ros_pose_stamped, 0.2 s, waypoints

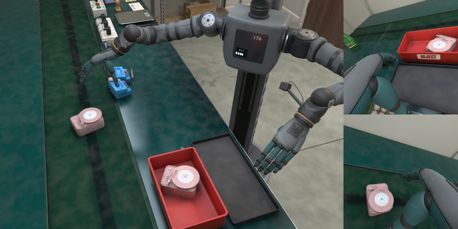R 480 -458 175, 30 0 -95, 39 -91 12, 96, tips 15 -18 121, 22 114 121, 4 116 124, -15 130 111, -36 120 89. L 525 192 149, 4 -32 -95, -98 17 -10, 96, tips 10 11 123, 21 -116 118, 4 -115 124, -14 -116 119, -28 -114 95. Camera 1229 219 867, -67 -34 -66, -45 89 0
right_pose: {position: {x: 0.4796, y: -0.4585, z: 0.1747}, orientation: {x: 0.966, y: 0.208, z: 0.151, w: 0.031}}
right_gripper: {position: 0.0960}
right_thumb: {thumb_x: 0.0150, thumb_y: -0.0180, thumb_z: 0.1208}
right_index: {index_x: 0.0220, index_y: 0.1135, index_z: 0.1209}
right_middle: {middle_x: 0.0039, middle_y: 0.1164, middle_z: 0.1238}
right_ring: {ring_x: -0.0150, ring_y: 0.1297, ring_z: 0.1105}
right_little: {little_x: -0.0360, little_y: 0.1204, little_z: 0.0891}
left_pose: {position: {x: 0.5249, y: 0.1919, z: 0.1485}, orientation: {x: 0.627, y: -0.761, z: 0.140, w: 0.087}}
left_gripper: {position: 0.0960}
left_thumb: {thumb_x: 0.0095, thumb_y: 0.0111, thumb_z: 0.1227}
left_index: {index_x: 0.0210, index_y: -0.1162, index_z: 0.1181}
left_middle: {middle_x: 0.0040, middle_y: -0.1154, middle_z: 0.1244}
left_ring: {ring_x: -0.0136, ring_y: -0.1156, ring_z: 0.1186}
left_little: {little_x: -0.0283, little_y: -0.1142, little_z: 0.0950}

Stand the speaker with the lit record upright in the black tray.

right_pose: {position: {x: 0.4980, y: -0.4676, z: 0.1612}, orientation: {x: 0.976, y: 0.138, z: 0.168, w: 0.033}}
right_thumb: {thumb_x: 0.0149, thumb_y: -0.0180, thumb_z: 0.1211}
right_index: {index_x: 0.0223, index_y: 0.1171, index_z: 0.1183}
right_middle: {middle_x: 0.0039, middle_y: 0.1163, middle_z: 0.1243}
right_ring: {ring_x: -0.0150, ring_y: 0.1299, ring_z: 0.1104}
right_little: {little_x: -0.0360, little_y: 0.1205, little_z: 0.0890}
left_pose: {position: {x: 0.5249, y: 0.1919, z: 0.1481}, orientation: {x: 0.627, y: -0.761, z: 0.140, w: 0.088}}
left_thumb: {thumb_x: 0.0095, thumb_y: 0.0112, thumb_z: 0.1231}
left_index: {index_x: 0.0210, index_y: -0.1154, index_z: 0.1180}
left_middle: {middle_x: 0.0033, middle_y: -0.1155, middle_z: 0.1243}
left_ring: {ring_x: -0.0143, ring_y: -0.1155, ring_z: 0.1183}
left_little: {little_x: -0.0281, little_y: -0.1142, little_z: 0.0953}
